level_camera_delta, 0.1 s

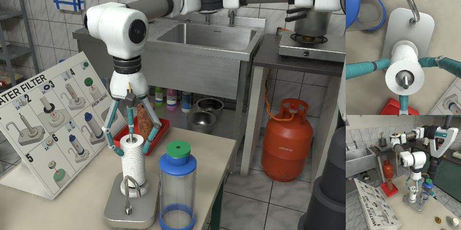R -96 456 644, 0 100 0, -94 0 35, 50, tips 0 -29 199, 28 17 199, -27 17 199. Camera 618, 0 49 87, 100 0 0

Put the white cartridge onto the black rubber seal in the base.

R500505499500500500485t501517496i471485490m528486490
